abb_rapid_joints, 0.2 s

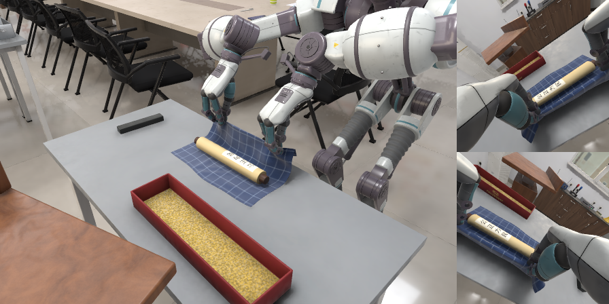R joints 99 49 -57 123 51 -95 60, 702 -160 865, -6 -1 -100, 100 0 -6, 0, tips 21 49 154, 29 65 155, 6 61 154. L joints -33 141 67 121 64 -70 89, 698 59 866, -6 0 -100, -100 0 6, 0, tips 21 -49 153, 34 -61 155, 6 -59 154. Torso joints 280. Base. Camera 1303 580 1363, -54 -64 -55, -76 65 -2
T_ROB_R: MoveAbsJ [99.2,48.9,-56.5,123.0,50.8,-95.0,60.3], vmax, fine, tool0;
T_ROB_R: g_MoveTo 0.0;
T_ROB_R: Set_thumb [20.7,48.6,153.8];
T_ROB_R: Set_index [29.3,64.5,155.5];
T_ROB_R: Set_middle [5.9,60.8,153.6];
T_ROB_L: MoveAbsJ [-33.2,140.6,67.1,121.5,63.8,-69.7,88.9], vmax, fine, tool0;
T_ROB_L: g_MoveTo 0.0;
T_ROB_L: Set_thumb [20.9,-49.1,153.3];
T_ROB_L: Set_index [33.5,-61.1,154.6];
T_ROB_L: Set_middle [5.7,-59.1,153.7];
Set_torso [280.0];
Set_base [0.0,0.0,0.0];

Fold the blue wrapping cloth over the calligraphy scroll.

T_ROB_R: MoveAbsJ [101.0,47.7,-57.1,119.8,52.2,-95.2,59.3], vmax, fine, tool0;
T_ROB_R: Set_thumb [25.2,79.2,141.2];
T_ROB_R: Set_index [28.2,41.9,145.3];
T_ROB_R: Set_middle [7.0,53.7,149.8];
T_ROB_L: MoveAbsJ [-33.4,141.1,68.0,118.2,66.3,-69.2,85.6], vmax, fine, tool0;
T_ROB_L: Set_thumb [24.5,-78.1,141.0];
T_ROB_L: Set_index [28.0,-42.2,146.2];
T_ROB_L: Set_middle [6.6,-51.0,148.9];
Set_base [0.1,0.1,0.0];
